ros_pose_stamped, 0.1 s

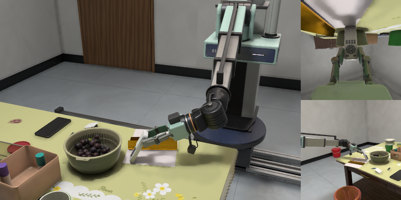R 879 -123 87, 34 -86 -38, 93 37 0, 39. Camera 1691 247 637, -83 -36 -42, -39 92 -2
pose: {position: {x: 0.8789, y: -0.1229, z: 0.0873}, orientation: {x: 0.466, y: 0.686, z: -0.314, w: 0.462}}
gripper: {position: 0.0387}

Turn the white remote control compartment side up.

pose: {position: {x: 0.8718, y: -0.1056, z: 0.0733}, orientation: {x: 0.500, y: 0.737, z: -0.255, w: 0.375}}
gripper: {position: 0.0370}
